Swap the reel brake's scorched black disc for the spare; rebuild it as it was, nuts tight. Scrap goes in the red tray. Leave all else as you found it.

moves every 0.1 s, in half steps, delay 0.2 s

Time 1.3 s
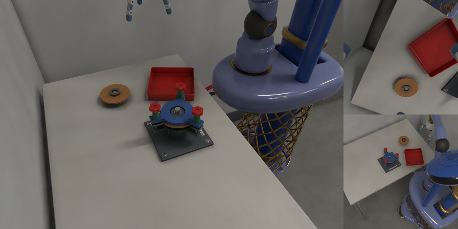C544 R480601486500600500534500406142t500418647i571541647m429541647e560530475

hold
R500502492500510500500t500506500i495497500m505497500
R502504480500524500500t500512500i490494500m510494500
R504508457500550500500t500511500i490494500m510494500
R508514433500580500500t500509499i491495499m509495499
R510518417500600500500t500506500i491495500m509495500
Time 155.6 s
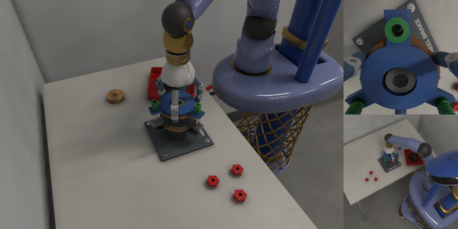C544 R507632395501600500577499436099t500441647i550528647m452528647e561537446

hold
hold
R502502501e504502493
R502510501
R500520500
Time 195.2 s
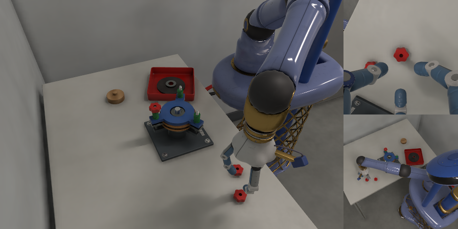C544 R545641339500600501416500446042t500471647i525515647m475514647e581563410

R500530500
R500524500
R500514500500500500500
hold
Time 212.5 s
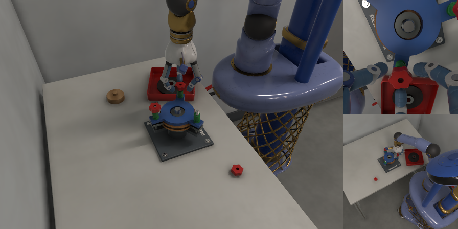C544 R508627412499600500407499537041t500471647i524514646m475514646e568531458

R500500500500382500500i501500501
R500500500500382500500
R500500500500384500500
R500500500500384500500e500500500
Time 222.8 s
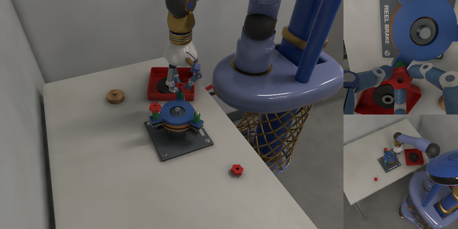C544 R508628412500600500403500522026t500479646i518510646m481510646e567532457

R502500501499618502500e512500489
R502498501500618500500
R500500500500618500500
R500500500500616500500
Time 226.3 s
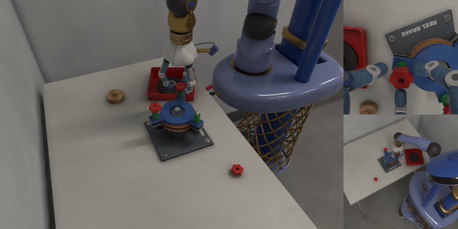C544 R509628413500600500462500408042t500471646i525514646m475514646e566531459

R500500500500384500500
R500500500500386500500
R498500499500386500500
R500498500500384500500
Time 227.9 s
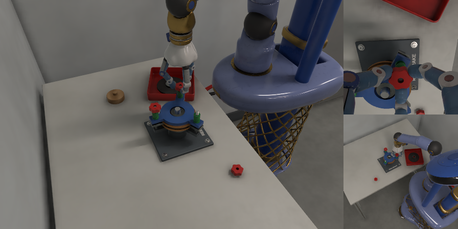C544 R509628413500600500596500472026t500479646i519509646m482511646e564531462

R500498500500616500500t500514494i481490490m519487489
R500498500500616500500
R500498500500616500500
R500498500500616500500
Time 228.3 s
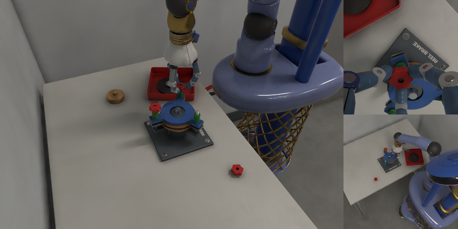C544 R509628413500600500541500409026t500479646i518510646m482511646e565531460

R500498500500616500500
R500498500500616500500
R500498500500616500500
R500498500500616500500t500514493i481492489m518487489
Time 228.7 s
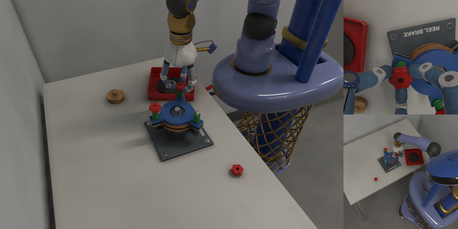C544 R508628412500600500456500410026t500479646i518509646m483511646e566531459

R502498501500616500500
R502498501500616500500
R500498500500616500500e509502490
R500498500500616500500
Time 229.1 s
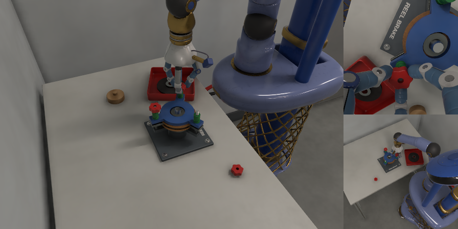C544 R508628412500600500403500477026t500479646i518510646m482511646e566531458

R500498500500616500500
R500498500499616502500i481492490m517486489
R500498500499616502500
R500498500500616500500t500512495i483495492m514487491
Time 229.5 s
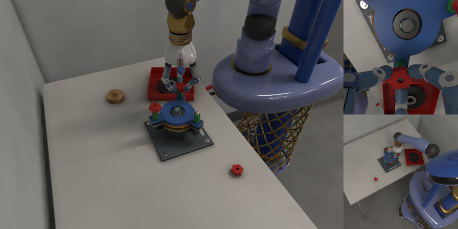C544 R508628413500600500420500560026t500479646i518509646m483511646e568532456

R500498500500616500500t500510496i485497494m511487493
R500498500499618502500t500511495i482498492m513485491
R500498500500614500500t500513494i478498491m514483490e512502487
R500498500500598500500t500514494i476499490m515482489
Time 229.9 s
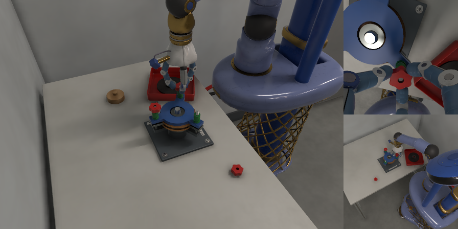C544 R508628413500600500495500600026t500479646i520506646m483512646e569532455

R500498500500576500500i476501490
R499498502500544500500t500513494i475502489m514481489
hold
Ri474504490m513479489
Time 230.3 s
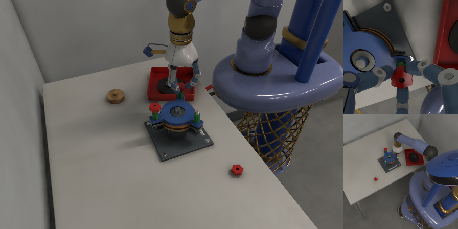C544 R508628412500600500557500582026t500480645i521505646m484513646e571532453

hold
Rt500510496i481501493m513486492
Rt500503499i494501498m504494498
Rt500499500i501501500m500501500
Rt500499500i501501500m499500500
Rt500499500i501502500m498500500
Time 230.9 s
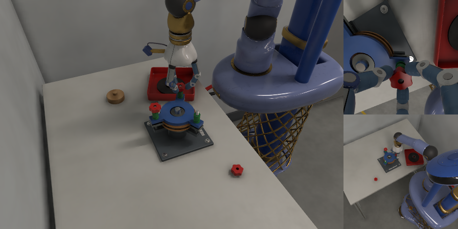C544 R508628413500600500559500581026t500479646i520504645m483514646e571532453

Rt500498500i501502500m498500500
R500498500t500495500i503505500m495502500
R500486500t500494500i504507500m495501500
R500474500t500496500i502508501m495500500
R502470501500496500500
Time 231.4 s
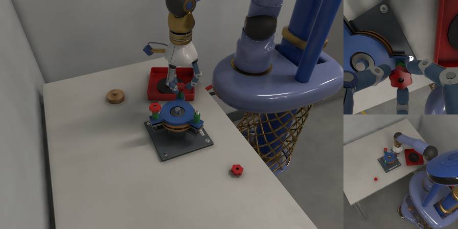C544 R508628413500600500559500581034t500475646i524506646m480515646e571532453

R504472495500488500500
R516480476500468500500
R532492457500446500500i500501500
R547498435500424500500
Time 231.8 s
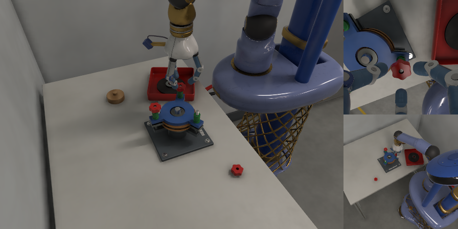C544 R509622412500600500556500583042t500471646i525514646m476515647e572531456

R556500419500408500500
R560500412500400500500
R561500410500396500500
R563498408500396500500
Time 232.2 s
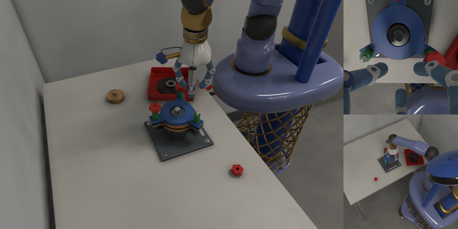C544 R518621399500600500504500600042t500471646i525514647m475515647e573532453

R563500410499396498500
R561504414499394498500
R558512417498392499500
R551528428498390499500e503524455
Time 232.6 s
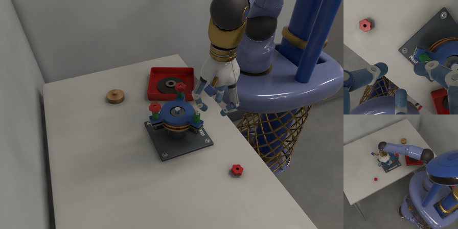C544 R532621379500600501432499573042t500471646i525514647m475515647e574535445

R541546441498388499500
R528566456498388499500
R517580470499390498500
R509582484499402498500
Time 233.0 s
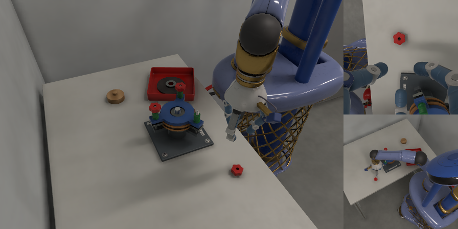C544 R544627363499600501400499498042t500471646i525514647m475515647e574541435

R502576494498420499500
R500558500498448499500
R500542500498472499500
R500532500
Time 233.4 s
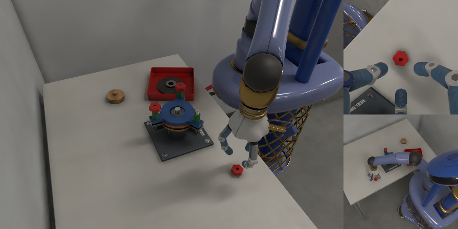C544 R546644359500600500427500431042t500471646i525514647m475515647e570546428

R499528502500498500500
R500516500
R500504500
hold
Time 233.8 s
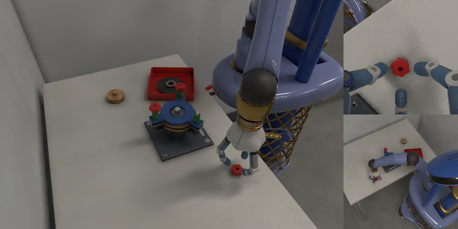C544 R546653359500600500437500422042t500471646i525514647m475515647e568548425

hold
R500506500500518500500
R500514500500538500500
R500520500500544500500
